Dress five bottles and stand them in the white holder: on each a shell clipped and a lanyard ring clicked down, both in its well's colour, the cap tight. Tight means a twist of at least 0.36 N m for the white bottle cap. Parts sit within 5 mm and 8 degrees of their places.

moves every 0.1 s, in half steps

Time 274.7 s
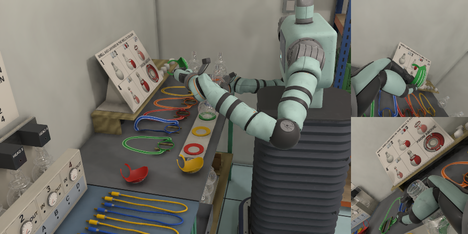C528 R527668612442509419419507559015t511509603i520537604m505537601e641676656 L509615555526513596596501473000t512468604i518459605m506459604e577634466

hold
hold
Ri500509502m499495494
Rm500488489
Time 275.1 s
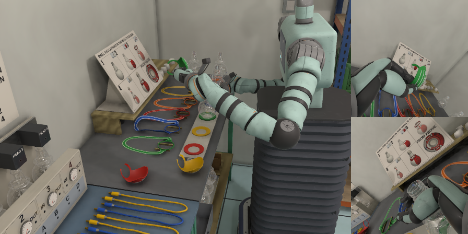C528 R527668612442509419419507559015t509510604i520538604m505536600e641676656 L509615555526513596596501473000t512468604i518459605m506459604e577634466

Rm500487488
Ri499507502m501490489
Rm500495491
Ri500504501m500498493
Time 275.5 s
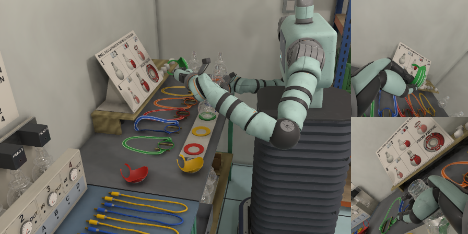C528 R527668612442509419419507559012t509510604i519546607m505522586e641676656 L509615555526513596596501473000t512468604i518459605m506459604e577634466

Ri500501500m500499494
Ri500498499m500500494
Ri499497498m500500494
Ri499495497m500500494
